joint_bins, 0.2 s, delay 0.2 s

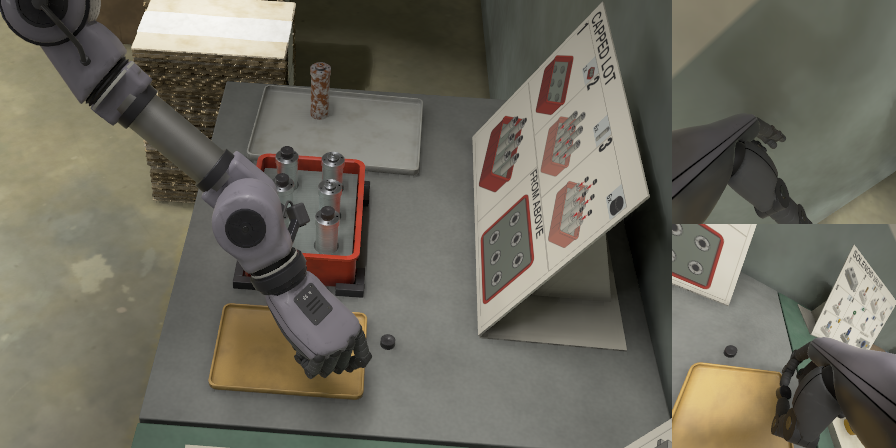R joints -16 29 66 5 -20 42, 310 -558 855, 0 0 -100, 86 -50 0, 6, tips 15 31 108, 22 59 109, 5 45 63, -12 42 56, -28 40 51. L joints 21 20 73 22 -58 -7, 593 425 1036, 0 0 -100, -100 0 0, 96, tips 15 12 123, 26 -105 124, 5 -106 125, -16 -106 122, -40 -102 103. Torso joints 705. Base. Camera 345 -1256 1751, -3 73 -69, 100 8 4

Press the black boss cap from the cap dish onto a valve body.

109 138 168 164 121 73 0 128 128 128 128 128 128 128 128 128 128 128 128 128 128 128 128 128 128 128 128 128 255 128 128 128 128 128 128 128 128 128 128 128 128 128 128 128 128 128 128 128
